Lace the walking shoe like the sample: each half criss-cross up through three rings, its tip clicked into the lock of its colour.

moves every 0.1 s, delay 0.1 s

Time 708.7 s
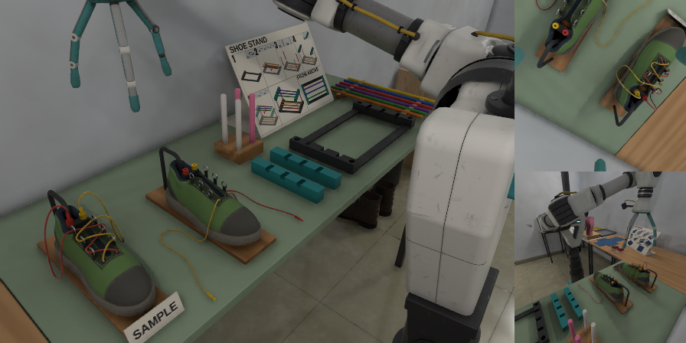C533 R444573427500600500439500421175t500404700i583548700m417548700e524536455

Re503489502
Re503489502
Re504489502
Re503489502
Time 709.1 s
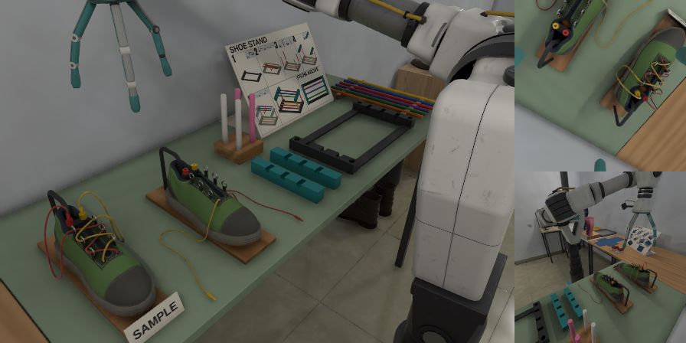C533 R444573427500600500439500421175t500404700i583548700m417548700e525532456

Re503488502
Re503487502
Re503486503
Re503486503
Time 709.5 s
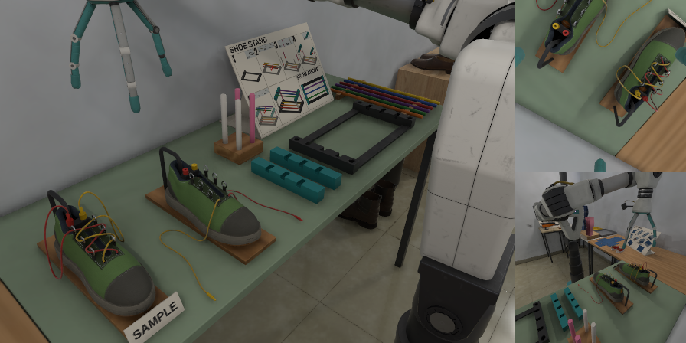C533 R444573427500600500439500421175t500404700i583548700m417548700e526528456

Re502488502
R500499498e502488502
Re502489502
Re502488502
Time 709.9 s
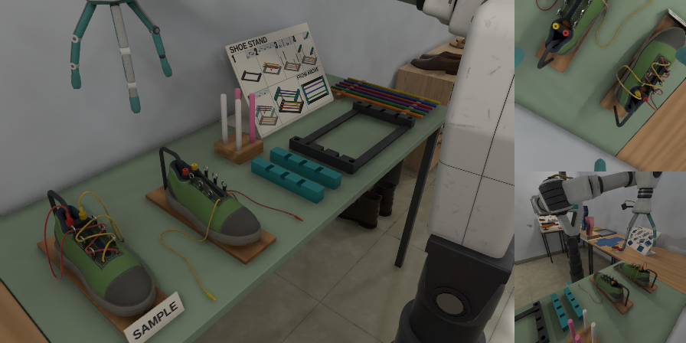C533 R444574427500600500439500421175t500404700i583548700m417548700e528523457

Re502489502
Re502490502
R501498498e502491502
hold
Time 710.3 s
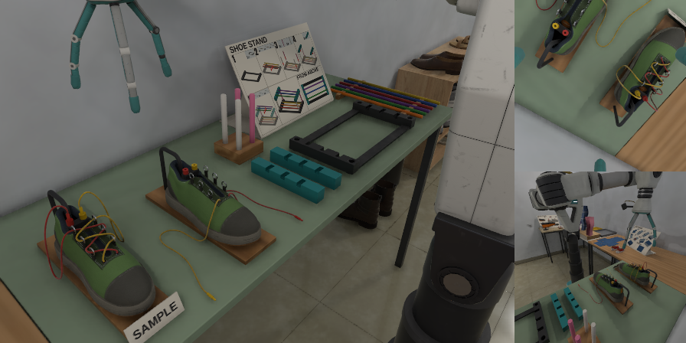C533 R444573427500600500439500421175t500404700i583548700m417548700e528519458

Re501493501
Re501493501
R500498499e501493501
hold
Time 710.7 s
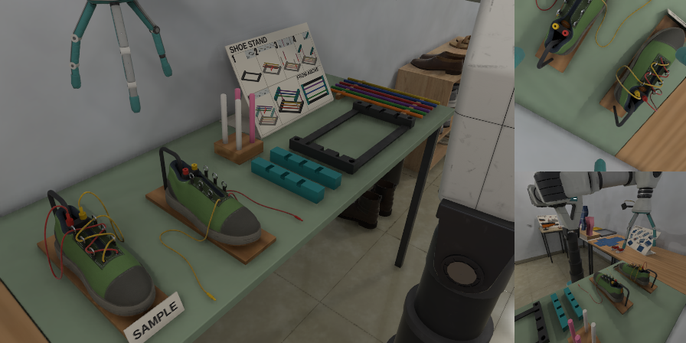C533 R444573427500600500439500421175t500404700i583548700m417548700e529517458

hold
hold
hold
hold
R507504500500501500500t500505500i495497500m505497500
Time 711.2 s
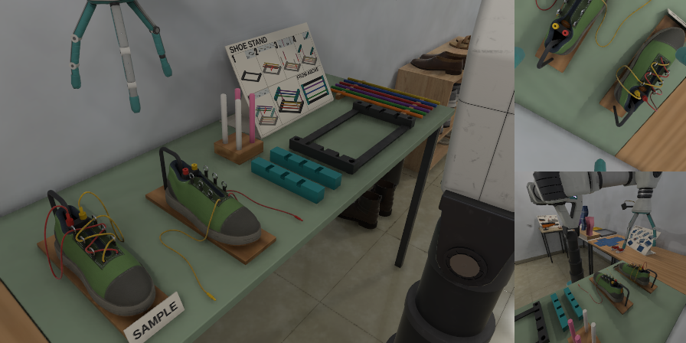C533 R444573427500600500439500421175t500404700i583548700m417548700e529516458

R515511502500503500500t500511500i491495500m509495500
R526519504500505500500t500512500i490494500m510494500
R535525506500507500500t500511500i491495500m510495500
R541529508500508500500t500511500i490495500m510495500
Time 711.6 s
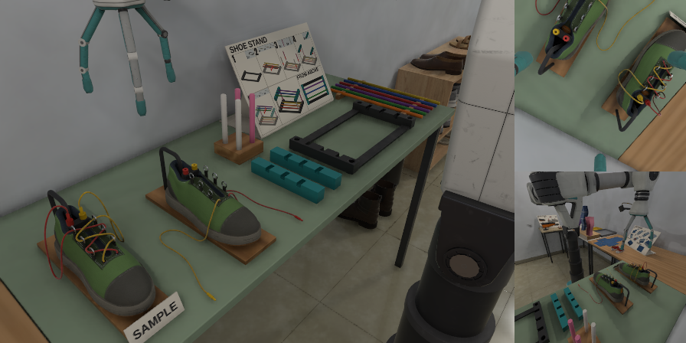C533 R447576428500600500438500422162t500413700i576544700m424544700e532518462

R543532509500509500500t500511500i491495500m509495500
R543534509500509500500t500511500i491495500m509494500e535519525
R542535508500508499500t500511500i491494500m509494500
R542534507500508499500t500511500i491494500m510494500
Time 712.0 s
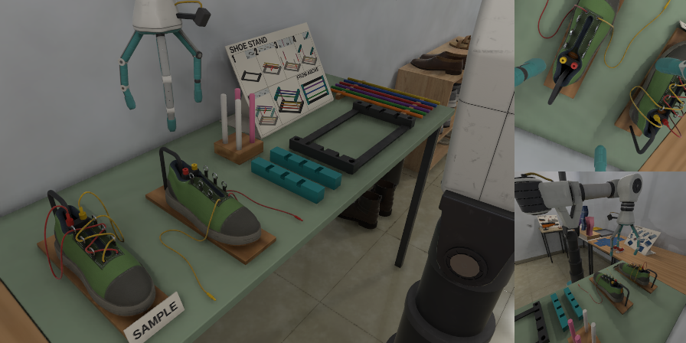C533 R460586431499600500430499428134t500427700i564537700m436537700e544525471

R541533507500508499500t500511500i490494500m510495500
R542533508500509500500t500511500i490495500m510495500
R542533508500509500500t500501500i499500500m501500500
R543533508500508500500t500511499i486492499m514491499
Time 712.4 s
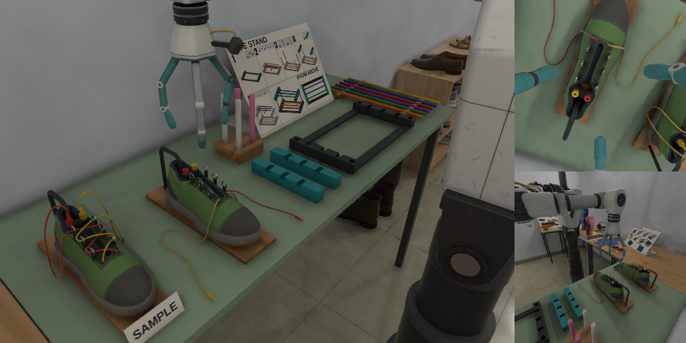C533 R476599435499600500423500436101t500444700i550529700m450529700e556531478

R542531507500508499500t500502500i498499500m502499500
R536526505500507499500t500503500i497498500m503498500
R527520503500506500500m497502500
R516512501
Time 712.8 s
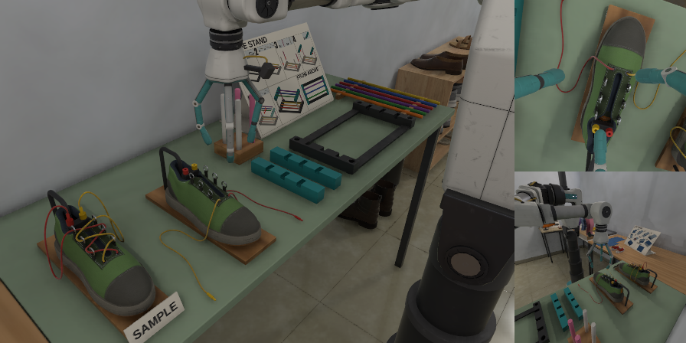C533 R488609437500600500418500443087t500449700i543525700m457525700e569538482

R508505500
hold
hold
hold
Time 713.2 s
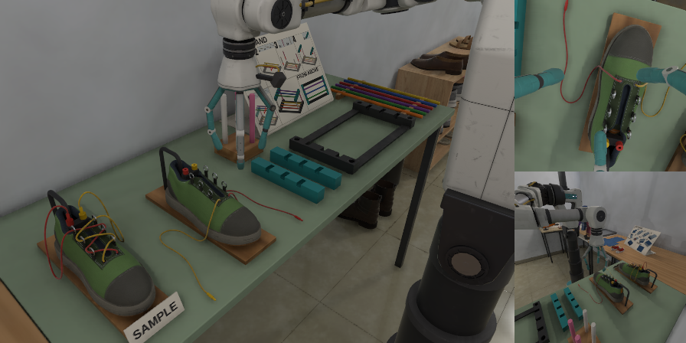C533 R494613438499600500416499447090t500448700i545526700m456526699e573539483

hold
hold
R500498498
R500498497
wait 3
R505506500500501500500t500503500i498499500m502498500
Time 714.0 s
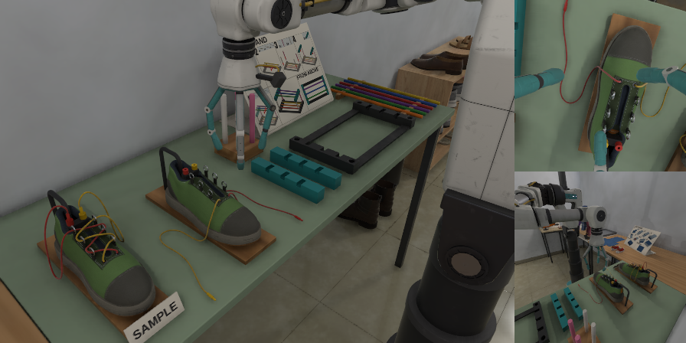C533 R494613438499600500416500446090t500448700i545526700m456526699e573539483

R511514501500503500500t500508500i493496500m507496500
R521525503500506500500t500512500i490494500m510494500e521509503
R527533504500508500500t500512500i490494500m511494500
R532538505500509500500t500512500i489494500m510494500
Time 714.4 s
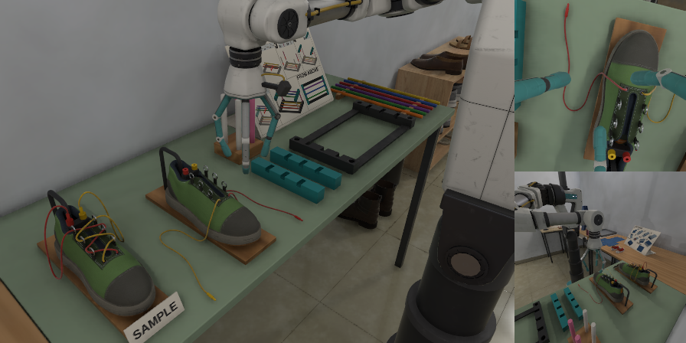C533 R497617438500600500414500449075t500456700i539522700m462522699e576541484

R533540506500509500500t500512500i489494500m510494500
R534540506501509500500t500512500i489494500m510494500
R533540504501509500500t500513500i489494500m511494500
R534540504500510500500t500506500i490494500m510494500
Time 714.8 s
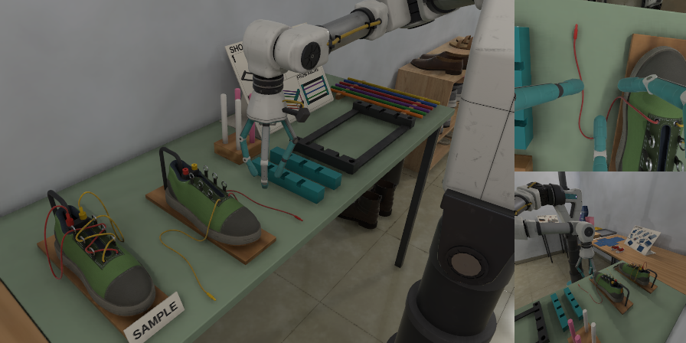C533 R507631441500600500409500458044t500473700i525515700m475514700e587546484

R533539505500509500500t500506500i495497500m504498500
R528533504500508500500t500502500
R522526503500506500500t500510497i491494496m509495496
R513515502t500501500i499499500m502499500
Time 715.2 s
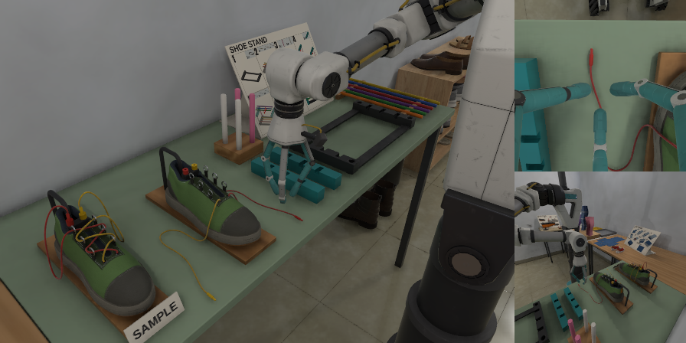C533 R518644443500600500405500468026t500482700i516510700m482510700e597552483

R506507500t500505498i494496498m506497498
Rt500496501i504502502m497502502
hold
hold
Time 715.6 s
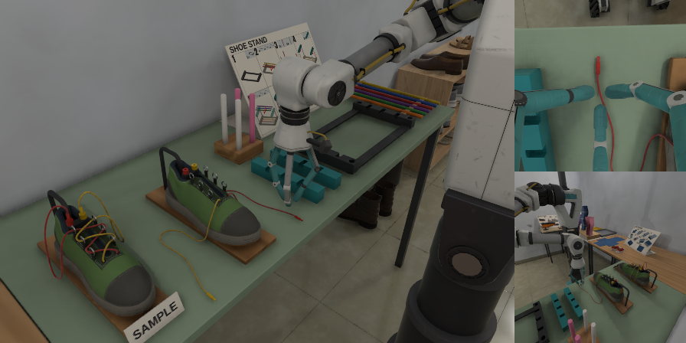C533 R522648443500600500404500471017t500485698i513507699m487508698e601553483

Rt500499501
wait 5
Rm485509501
Rm477513504
Rm477513504
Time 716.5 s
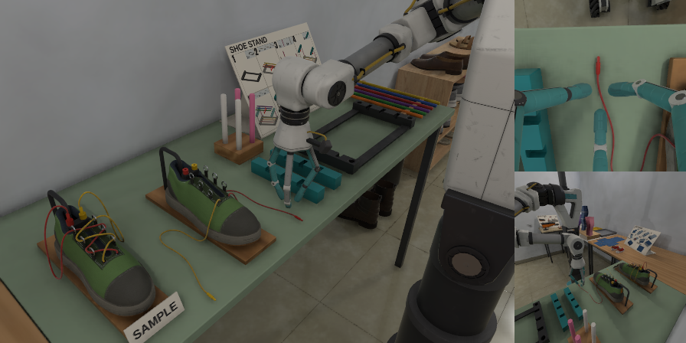C533 R522648443500600500404500471028t500483700i515508700m477513700e601553483

Rm477513501
Rm477513499
Rm477513498
Rm477513496
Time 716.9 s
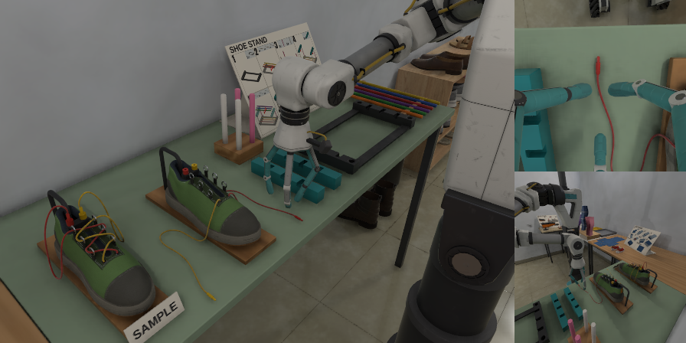C533 R522648443500600500404500471052t500483700i515508700m446531703e601553483

Rm478513495
Rm482510496
Rm487507497
Rm490506498
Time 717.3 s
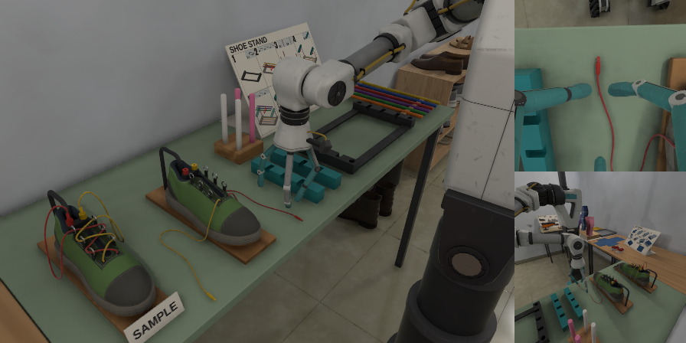C533 R522648443500600500404500471070t500483700i515508700m422545698e601553483

Rm491505498
Rm492505498
Rm492505497
R501501499m492505497
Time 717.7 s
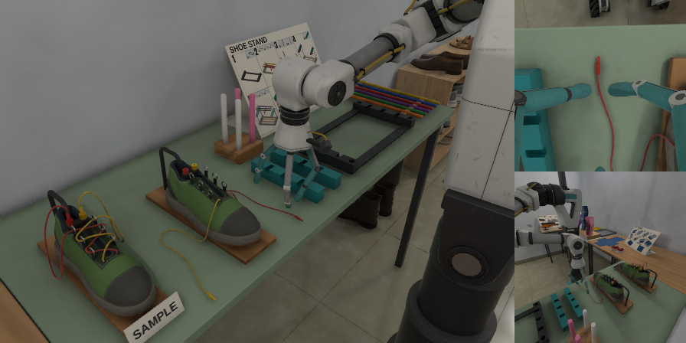C533 R522648443500600500404500471080t500483700i515508700m409552695e601553483

R503504498501501500500
R505508497501502500500
R507512496e505502499
R507513495500502500500
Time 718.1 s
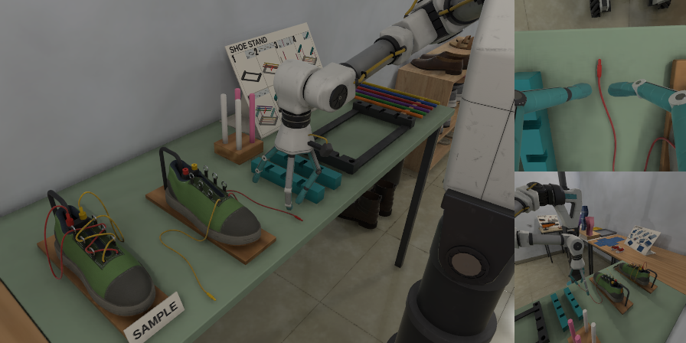C533 R523650443500600501404500472086t500483700i515508700m401557692e601554482

R506511496500502500500
R504508496
hold
hold
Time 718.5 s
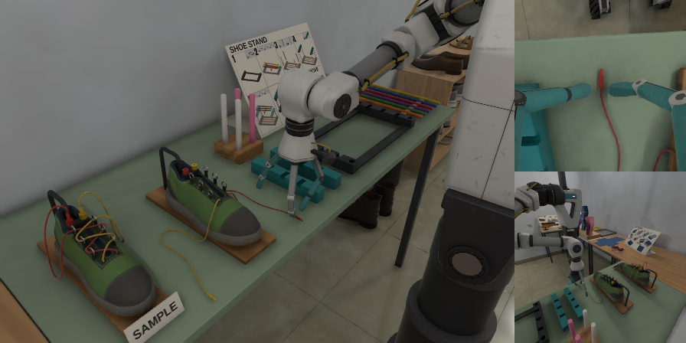C533 R524654442500600500403500474086t500483700i515508700m401557692e602555482

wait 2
R500500499
R500501498
R500503498
R500503498
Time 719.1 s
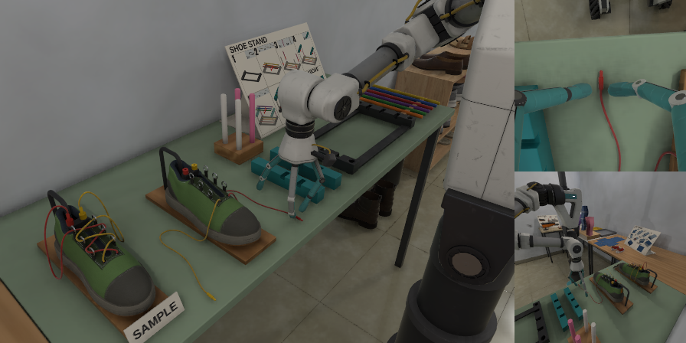C533 R525655442500600501403500474086t500483700i515508700m401557692e602555482

R500502498
R500502498
R501502498
R501502498
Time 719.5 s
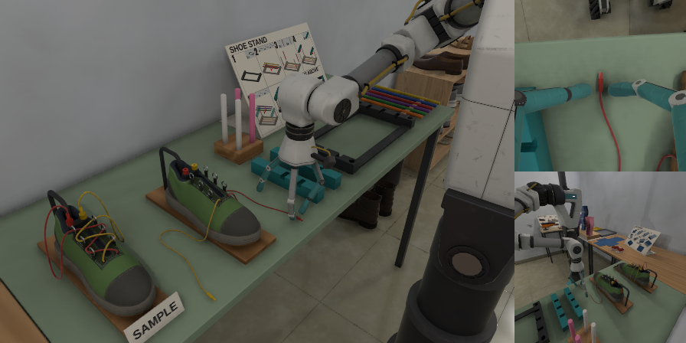C533 R525656442500600501403500474086t500483700i515508700m401557692e601556481

R500502499
R500502499
R500502499
R500502498
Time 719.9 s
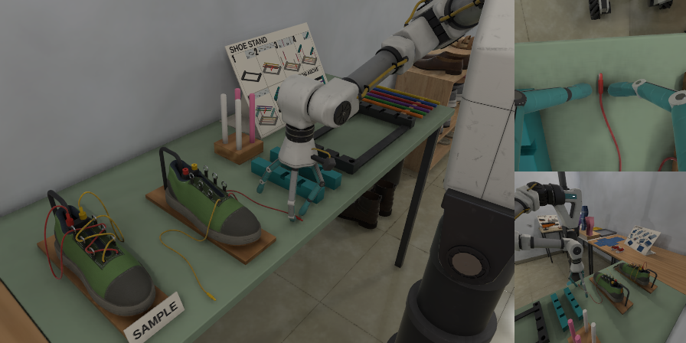C533 R525657442500600501403500474086t500483700i515508700m401557692e601556481

R500502498
R500499499
hold
hold
Ri500501500
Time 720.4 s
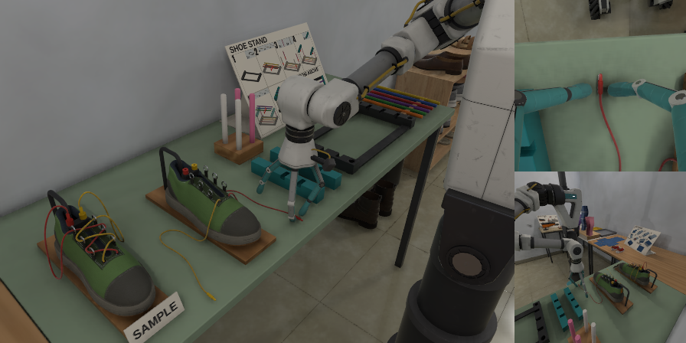C533 R525657442500600500403500474086t500483700i515508699m401557692e601557481

hold
hold
R500499498
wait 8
Rt500506500i494496500
Rt500505500
Rt500505501i494496499
Rt500505500i493496498
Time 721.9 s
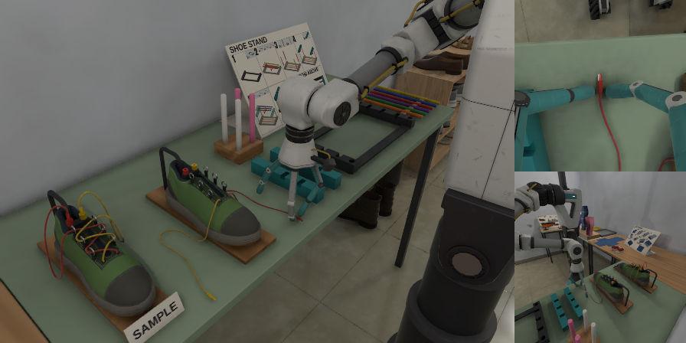C533 R525657442500600501403500474080t500487700i510506699m401557692e601557481

Rt500506500
Rt500508498i496498499
Rt500509498i497498500
R500500499t500511496i495496499
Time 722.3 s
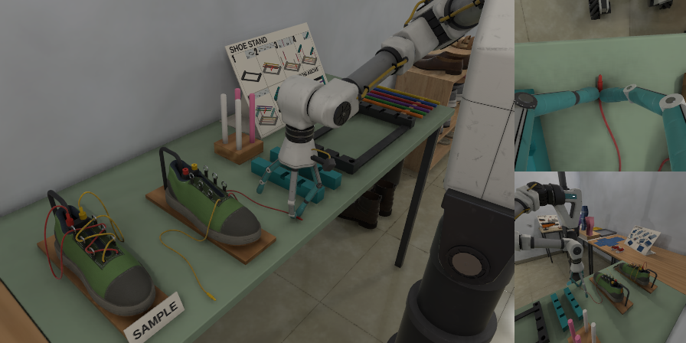C533 R525657442500600501403500474073t500492700i505503698m401557692e601557481

Rt500510496i495494499
Ri494492497
Rt500505497i494490496
Rt500504498i495488496
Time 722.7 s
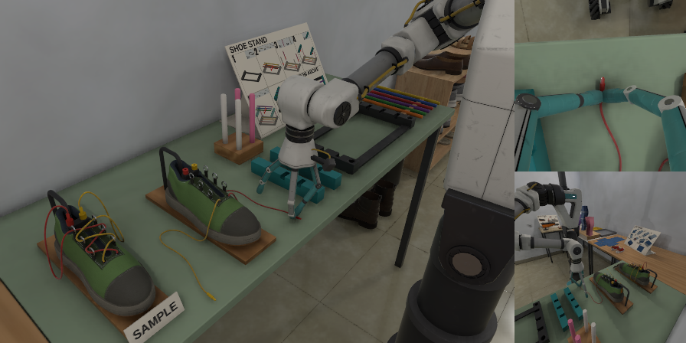C533 R525657442500600501403500474069t500498698i504505699m401557692e601557481

Rt500503498
hold
R501499499
R501497499
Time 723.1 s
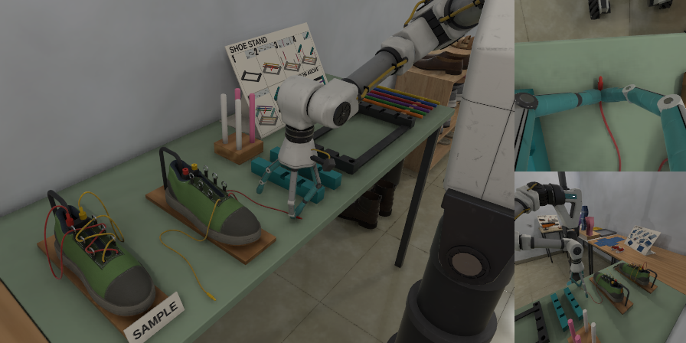C533 R524657442500600501403500474070t500496698i504502699m401557692e601557481

R500495499
R500493499
R500492498
R500492498
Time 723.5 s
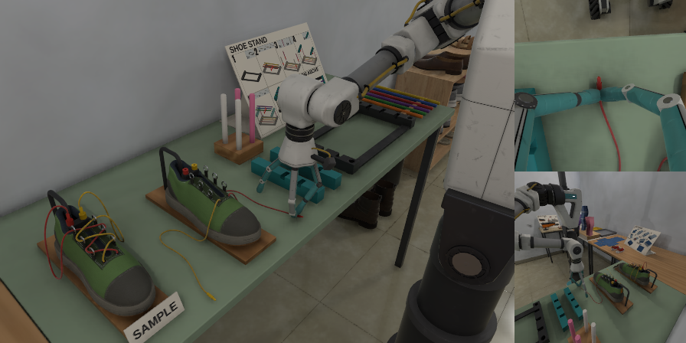C533 R525656442500600501403500474070t500495698i505502699m401557692e602556481

R500492499
R500493499
R500495500
hold
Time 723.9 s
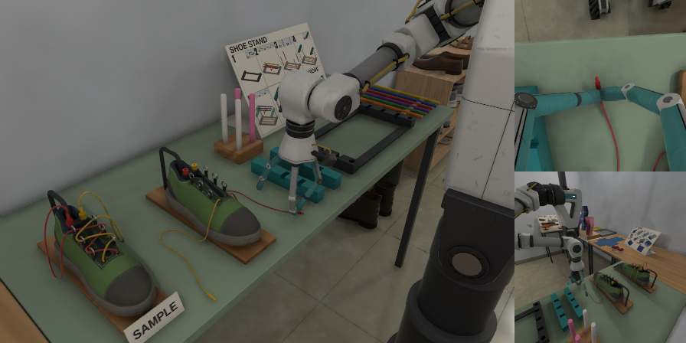C533 R525654442500600500403500474070t500495698i505501699m401557692e602555482

R500498499
hold
hold
R500500499
R500503499
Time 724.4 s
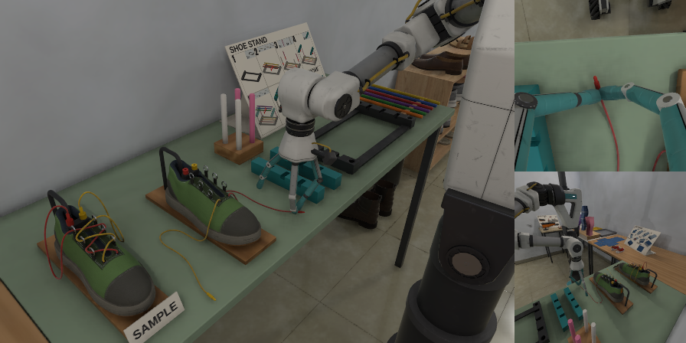C533 R525654442500600501403500474070t500495698i506500699m401557692e602555482

R501506499
R501508498
R501507498
R500505498
